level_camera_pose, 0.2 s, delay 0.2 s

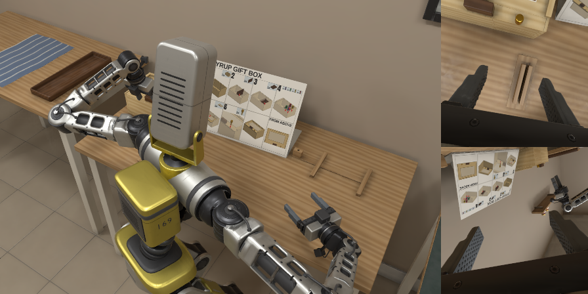R 247 990 837, -47 4 88, -88 0 -47, 90. L -282 937 1306, 16 95 27, 86 0 -51, 70. Base. Camera 1150, 0 67 74, 100 0 0
R562747459453504588412500453090 L430734577516595527586500449070 B500500500

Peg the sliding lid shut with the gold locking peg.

done
